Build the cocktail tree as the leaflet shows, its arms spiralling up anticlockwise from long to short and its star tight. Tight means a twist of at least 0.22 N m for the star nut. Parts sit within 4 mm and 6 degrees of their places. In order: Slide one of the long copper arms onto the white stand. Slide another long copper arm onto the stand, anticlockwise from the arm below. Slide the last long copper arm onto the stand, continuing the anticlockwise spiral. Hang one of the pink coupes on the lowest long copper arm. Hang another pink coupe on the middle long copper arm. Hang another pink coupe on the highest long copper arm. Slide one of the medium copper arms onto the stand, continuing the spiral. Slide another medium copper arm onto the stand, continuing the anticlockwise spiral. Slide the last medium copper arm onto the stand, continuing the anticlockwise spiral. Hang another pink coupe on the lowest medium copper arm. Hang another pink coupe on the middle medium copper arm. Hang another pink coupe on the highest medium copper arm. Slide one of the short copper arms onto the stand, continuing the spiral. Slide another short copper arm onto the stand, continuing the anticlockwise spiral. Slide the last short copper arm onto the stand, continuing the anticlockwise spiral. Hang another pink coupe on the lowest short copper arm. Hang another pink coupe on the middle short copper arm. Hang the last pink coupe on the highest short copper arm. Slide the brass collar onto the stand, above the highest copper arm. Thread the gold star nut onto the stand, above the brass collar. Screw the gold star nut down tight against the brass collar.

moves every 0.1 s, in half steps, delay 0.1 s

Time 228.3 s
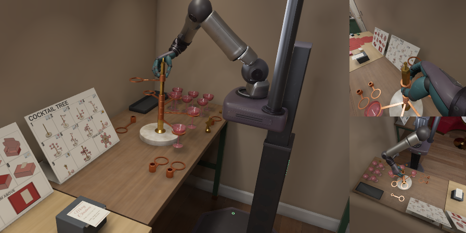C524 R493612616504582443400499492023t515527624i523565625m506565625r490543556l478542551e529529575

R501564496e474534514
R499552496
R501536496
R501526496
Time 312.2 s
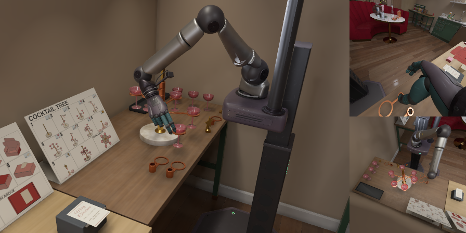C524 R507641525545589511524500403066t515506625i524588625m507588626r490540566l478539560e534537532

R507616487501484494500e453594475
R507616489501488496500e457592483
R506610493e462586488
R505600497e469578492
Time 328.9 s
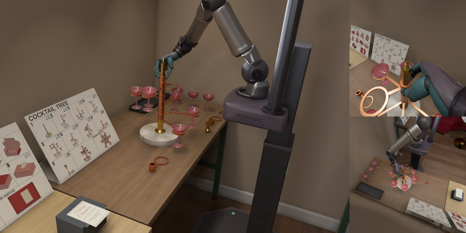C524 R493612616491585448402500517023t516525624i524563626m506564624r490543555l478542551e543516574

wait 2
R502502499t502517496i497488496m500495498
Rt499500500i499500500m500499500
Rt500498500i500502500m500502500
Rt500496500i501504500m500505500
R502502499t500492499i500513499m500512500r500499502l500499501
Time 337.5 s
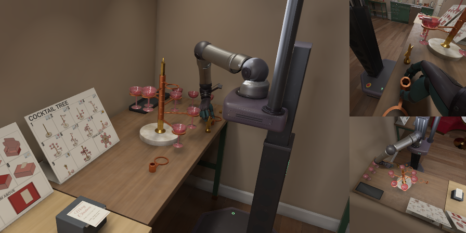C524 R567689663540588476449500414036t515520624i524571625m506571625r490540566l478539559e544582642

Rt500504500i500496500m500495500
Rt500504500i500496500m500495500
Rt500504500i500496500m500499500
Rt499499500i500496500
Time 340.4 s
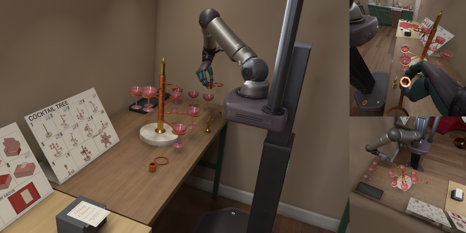C524 R557630661532588466429499430023t515527624i524564625m506564625r490543556l478541551e546541627

R444396469500524500500e529424450
R439398466500526500500e530426446
R437398465500526500500
R437400465498528500500
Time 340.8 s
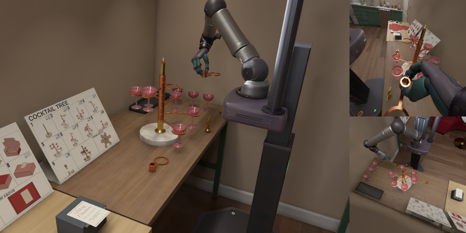C524 R547612656527588462419500441023t516527624i524565625m506564625r490543556l478541551e551528619

R437400465498528500500
R437402463500528500500
R435402463500528500500
R436406461500528500500e519460433
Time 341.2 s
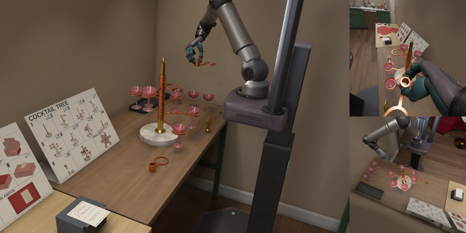C524 R534594649520588457410500457023t516527624i524565625m506564625r490543556l478541551e556516605

R432410458500528500500
R430418453500528500500
R427426446500530500500
R426434442500530500500
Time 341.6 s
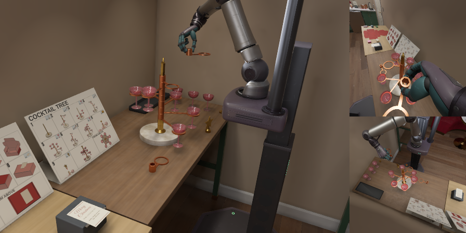C524 R523581642514588455404500470023t516527624i524565625m506564625r490543556l478541551e558512597

R422446434500532500500
R418460427500532500500
R418484425500530500500
R421502428500526500500e526484449
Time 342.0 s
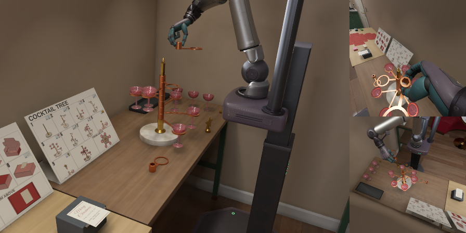C524 R509573631506588453401501489023t516527624i524565625m506564625r490543556l478541551e565506585

R432516435500520500500e514490460
R445524442500514500500
R459524452
R469520461501506502500
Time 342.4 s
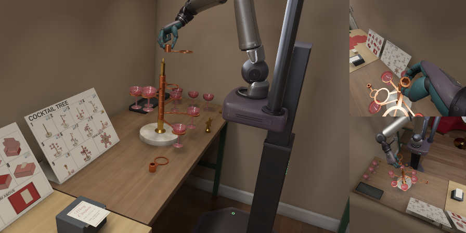C524 R497576620501588452400501500023t516527624i524565625m506564625r490543556l478541551e568504578

R476514473
R486508482
R492504490500500500500
R499500496
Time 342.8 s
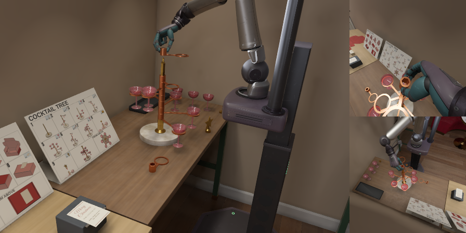C524 R492578615499588453400500502023t516527624i524565625m506564625r490543556l478541551e569503576

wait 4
R504498501
R505498503
hold
hold
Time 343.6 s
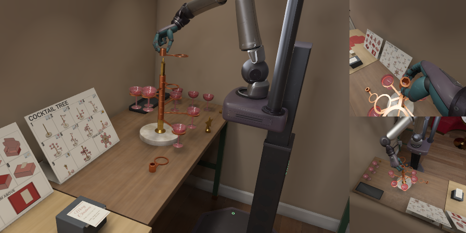C524 R492578616500588453400500502023t516527624i524565625m506564625r490543556l478541551e569503576

hold
hold
R502500500502500500500
R502500500504502499500
R504504501506504500500
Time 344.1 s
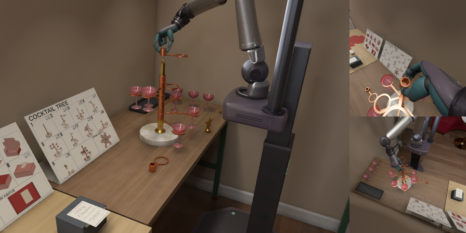C524 R492579616500589453400500502023t516527624i524565625m506564625r490543556l478541551e569503576

R504506501508506500500
R506514501508506500500
R504522501508506500500
R504528501
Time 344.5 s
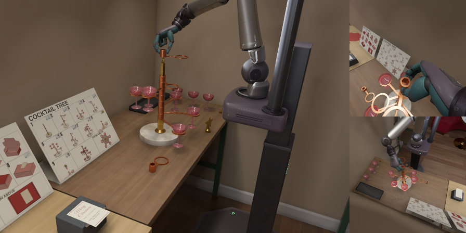C524 R493581616498591458400500505023t516527624i524565625m506564625r490543556l478541551e571503575

R502526500
R502520500
R502514500
hold
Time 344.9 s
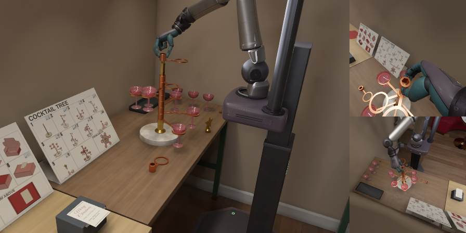C524 R493585616498591459400500506023t516527624i524565625m506564625r490543556l478541551e570503575

hold
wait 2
Rt504530489m499486494
R504498499
R506502501
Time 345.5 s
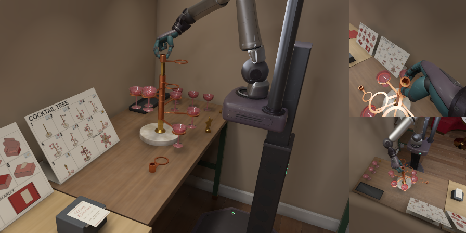C524 R493586616498591459400500506023t516527624i523565625m506564625r490543556l478541551e569503575

R506506501
R506510501
R504512501
R504514501
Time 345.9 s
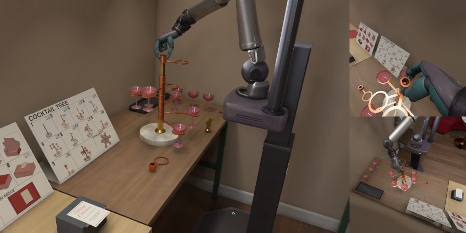C524 R493587616498591459400500506023t516527624i523565625m506564625r490543556l478541551e569503575

R504514501
R504516499
R502516499
R502518499
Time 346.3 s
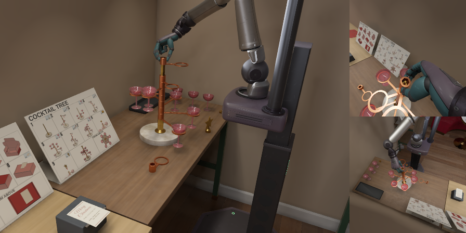C524 R493590616498591459400500506023t516527624i523565625m506564625r490543556l478541551e568504576

R502520499
R502520500
R504522501
R504520501
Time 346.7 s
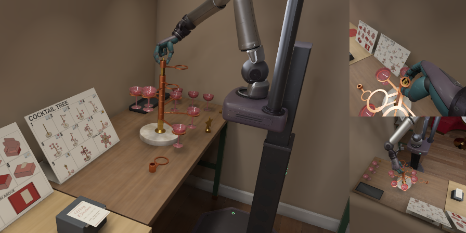C524 R493594616498591459400500506023t516527624i523565625m506564625r490543556l478541551e565504577

R504516501
R502510500
hold
hold
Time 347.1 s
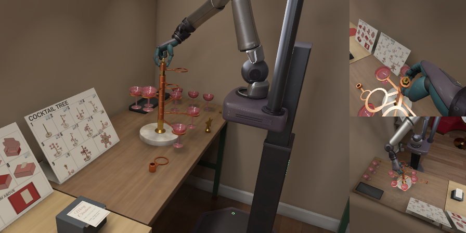C524 R493597616498591459400500506023t516527624i523565625m506564625r490543556l478541551e564505577

hold
Rt503530489i498483494
hold
R504500499
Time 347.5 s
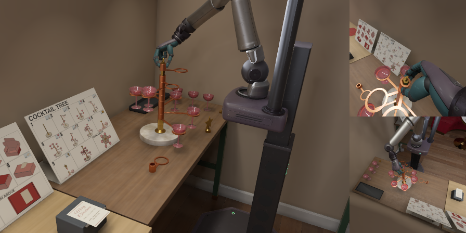C524 R493597616498591459400500506023t515527624i524564625m506564625r490543556l478541551e564505577

R504504499
R504510501e488504499
R504520501e481508501
R503522503
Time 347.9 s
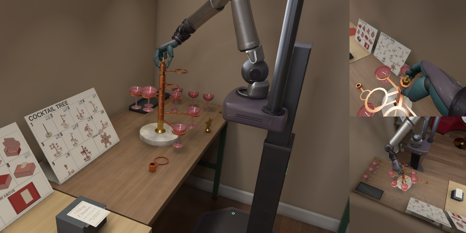C524 R493599616498591459400500506023t515527624i524564625m506564625r490543556l478541551e563505577

R504518501
R504512501
R502512500
R502512500
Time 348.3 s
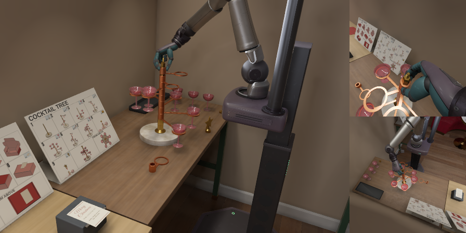C524 R493602616498591459400500506023t515527624i524564625m506564625r490543556l478541551e561506578

R502512500
hold
hold
Rt504528491i497484494m500487495
R502504500t502514497i499492498m500494498
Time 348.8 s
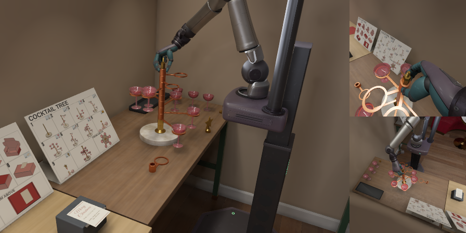C524 R493603616497591459400500506023t516526624i524565625m506564625r490543556l478541551e560507578

Rt499500500i500501500m500501500
Rt500498500i500502500m500503500
Rt499496499i500504500m500505500
Rt500490500i500511500m500513500r500498502l500499502
Rt500478499i500522500m500522500r500499504l500499503
Rt500483500i500518500m500518500r500497505l501498506
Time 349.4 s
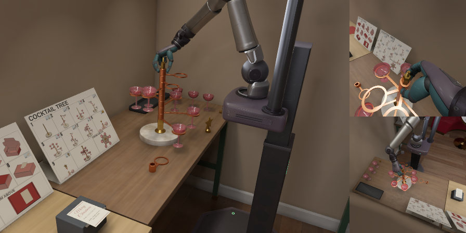C524 R493604616498591459400500506039t515519624i524573626m506573625r490542557l478541552e560507579

Rt500491500r500499506l500500504
Rl500500502
Rr500500504l500500502
hold
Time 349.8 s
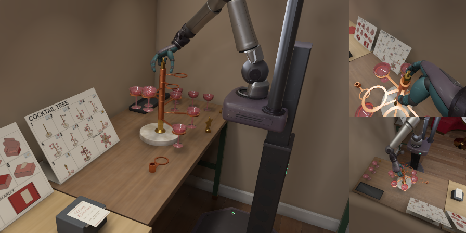C524 R493604616498591459400500506067t515505624i524588625m506588625r490540563l478540556e560507578

Rr500500502
Rl500500502
Rr500500501
hold
Rl501499501
R504498501
R504490501
R505480503
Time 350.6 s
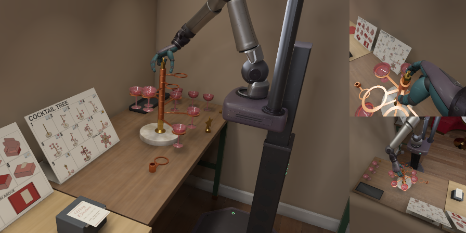C524 R493604616498591459400500506067t515506624i524588625m506588625r490540566l479539560e560507578

R504464507
R502448509
R500428506502498500500
R500414498504494501500
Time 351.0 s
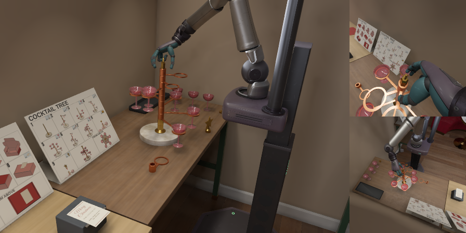C524 R493597618498591459400500506067t515506624i524588625m506588625r490540566l479539560e562506578

R499404479506488501500
R499410454506482500500
R499440423508476500500
R499476401508472500500
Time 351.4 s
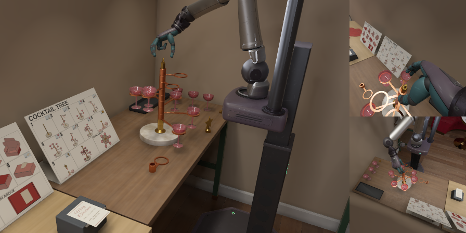C524 R493581612501593463400500497067t515506624i524588625m506588625r490540566l479539560e573502573

R500506386508470502500
R501520383506468501500
R500526380506468501500
R500528380506468501500
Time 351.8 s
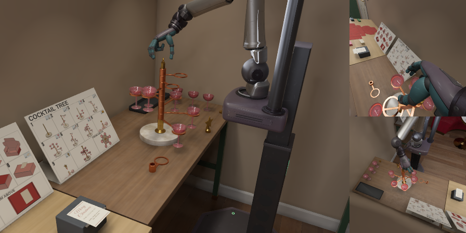C524 R492584592507594467402500479067t515506624i524588625m506588625r490540566l479539560e580500571

R500530380506470501500
R502534381505470503500
R501538385505468503500
R500542388505468503500e486502484
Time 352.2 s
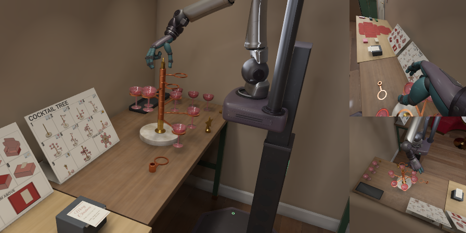C524 R492589572511595473408500461067t515506624i524588625m506588625r490540566l479539560e582500569

R497550392505468503500e472504480
R496560396505470503500e462508478
R496570402505470503500
R497578406505472505500
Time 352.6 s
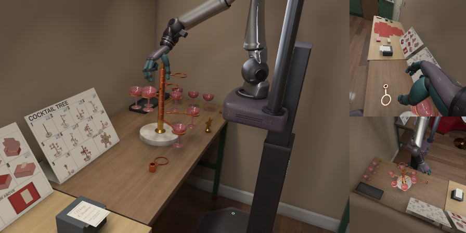C524 R491598556514596478415500447067t515506624i524588625m506588625r490540566l479539560e578501567

R493584414505472505500
R493590424503474505500
R491594432503474505500
R493600438503476505500
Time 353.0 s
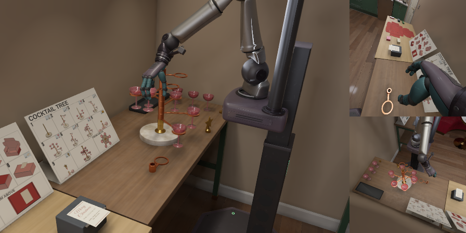C524 R490612542515597483425500433067t515506624i524588625m506588625r490540566l479539560e567504563

R497606448503478505500e413542476
R503610455501482502500e413548478
R505614466501484502500e412554481
R505616474501488502500e412560488
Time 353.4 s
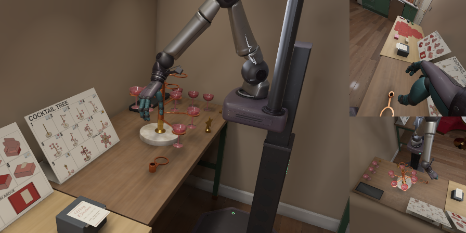C524 R489633532516598487435500424067t515506624i524588625m506588625r490540566l479539560e549513558

R502614484501490502500e415566493
R500614492e416570497
R500616500500496502500e417576501
R500616508e420582506
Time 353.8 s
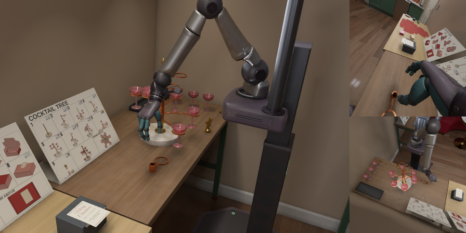C524 R488651530516598488439500421067t515506624i524588625m506588625r490540566l479539560e538522558

R501610511e428582508
R503600511e438578509
R504582507e451568506
R504566507
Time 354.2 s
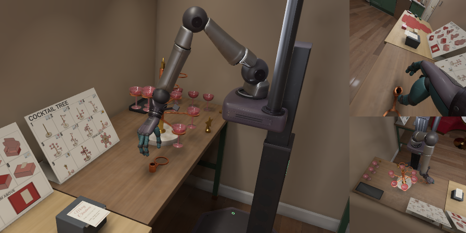C524 R488671531516598488439500420067t515506624i524588625m506588625r490540566l479539560e523538559

R503546505
R503530505
R501516502
hold
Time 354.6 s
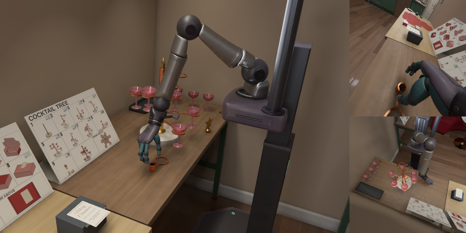C524 R488678532515598488439500421067t515506624i524588625m506588625r490540566l479539560e520543559

R502500500
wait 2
R504502501
R503508503
R505516503
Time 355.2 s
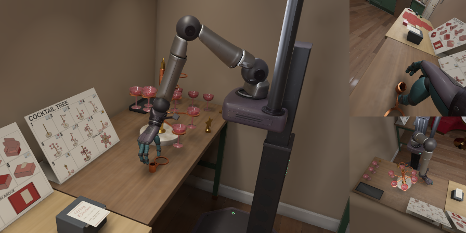C524 R489678532515598488439500421067t515506624i524588625m506588625r490540566l479539560e519544560

R505524505
R505532503
R505538503
R504536501
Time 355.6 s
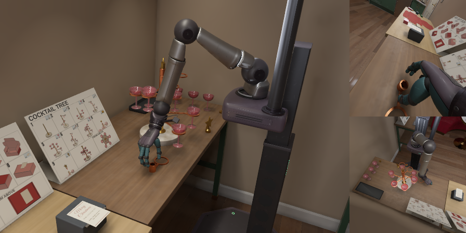C524 R489684533515598488439500421067t515506624i524588625m506588625r490540566l479539560e517549560

R504532501
R502522500
R504514501
hold
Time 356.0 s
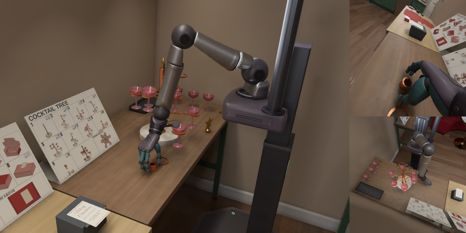C524 R489688533515598488439500420067t515506624i524588625m506588625r490540566l479539560e515552560

hold
hold
Rt500506500i499495500m500495500
hold
Ri500495500m500495500
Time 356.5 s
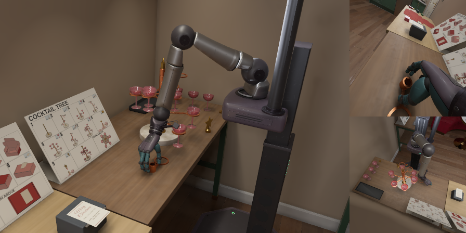C524 R489689533515598488439500421062t515508624i524585625m506585625r490540566l479539560e515553560

Rt500505500i500495500m500495500
Ri500495500m500495500
Rt500504500i500495500m500495500
Rt500504500i500495500m500495500
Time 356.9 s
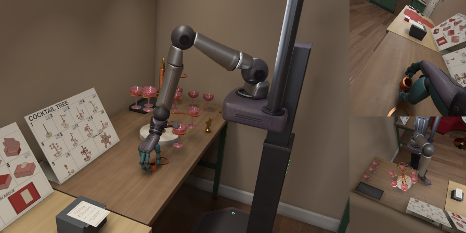C524 R489689533515598488439500421051t515514624i524580626m506580625r490540566l479539560e515553560

Rt500504500i500495500m500495500
Rt500504500i500495500m500495500
Rt499504500i500495500m500495500
Rt499504500i500495500m500495500
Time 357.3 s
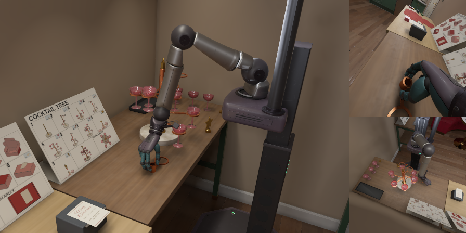C524 R489689533515598488439500421041t516518624i524574626m506574625r490540566l479539560e515553560

Rt500504500i500495500m500495500
Rt500504500i500494500m500495500
Rt500504500i500494500m501500500
Rt500504500i500494500
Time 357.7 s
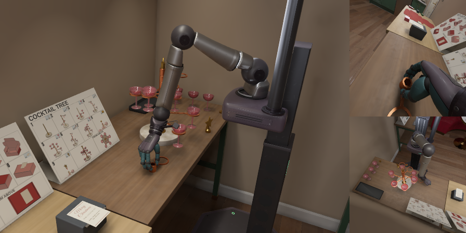C524 R489689533515598488439500421031t515522624i524567626m506569626r490540566l479539560e515553560

Rt500499500i500499500m500499500
Rt501511498i499494498m499492498r500500499l500501499
Rt502523493i498488496m499486495r500500497l500500497
Rt503532488i498484494m499484493
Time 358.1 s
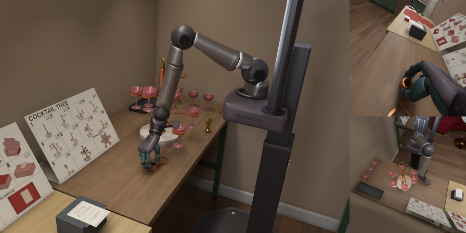C524 R489689533515598488439500421026t515525624i524564626m506567625r490540566l479539559e515553560

Rt502524492i498488496m500489496r500500497l501500497
Rt502521494i498489496m500491497r500500497l501501497
hold
Rr500500497l500500498
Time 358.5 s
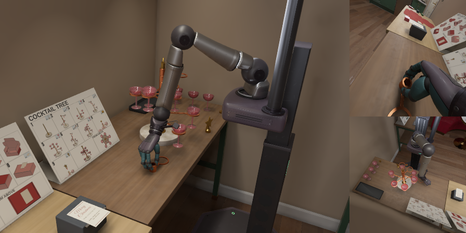C524 R489689533515598488439500421024t515526624i524564625m506566625r490540562l479539556e515553561

Rr500500497l500500498
hold
R500494500
R500488498r500501498l500501498
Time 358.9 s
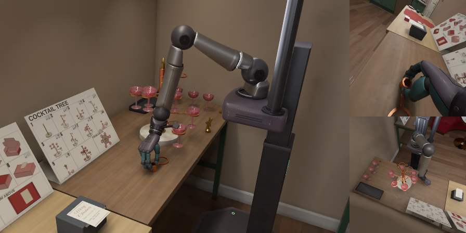C524 R489689533515598488439500421024t515526624i524564625m506566625r490540559l479540553e515553560

R501476496
R501462494
R501446494r499501499l500501499
R502432492t503523492i498488496e530444489
